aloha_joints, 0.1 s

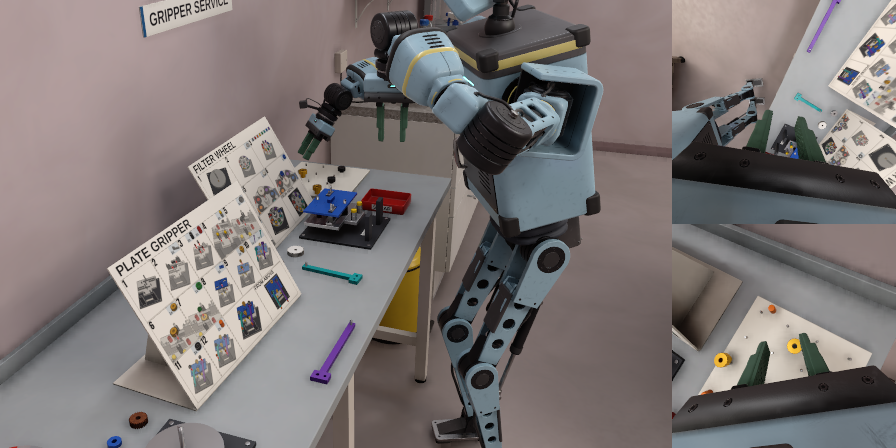R joints 74 81 -84 104 70 -36 17, 480 -461 95, 55 13 -83, 24 -97 1, 42. L joints 111 56 -65 119 -69 115 -35, 350 270 392, 0 1 -100, 97 -24 0, 32. Torso joints 496. Base. Camera 616 1539 828, -10 -89 -44, -99 12 -1
[1.941, 0.983, -1.132, 2.083, -1.198, 2.014, -0.615, 0.29, 1.285, 1.420, -1.465, 1.809, 1.213, -0.620, 0.292, 0.38, 0.496, 0.000, 0.000, 0.000]

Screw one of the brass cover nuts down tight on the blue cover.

[1.940, 0.983, -1.132, 2.082, -1.199, 2.014, -0.616, 0.29, 1.367, 1.366, -1.428, 1.799, 1.432, -0.867, -0.049, 0.38, 0.496, 0.000, 0.000, 0.000]
